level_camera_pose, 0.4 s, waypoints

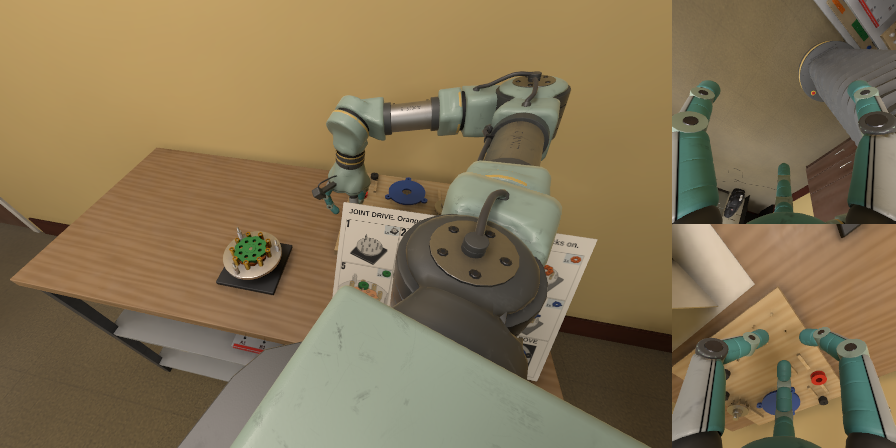R 29 507 497, 0 100 0, -24 0 97, 40, tips 0 -28 146, 24 14 147, -24 14 146. L -427 243 -158, 0 100 0, 53 0 85, 142, tips 0 82 147, 71 -41 147, -71 -41 147. Base. Head -58 48. Camera 627, 0 74 67, 100 0 0
R507627374500600500476500597040t500500500i500500500m500500500 L393561211500600500553500585142t500500500i500500500m500500500 B500500500 E500500

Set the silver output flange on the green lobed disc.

R545627386500600500517500599041i501500500m499501500
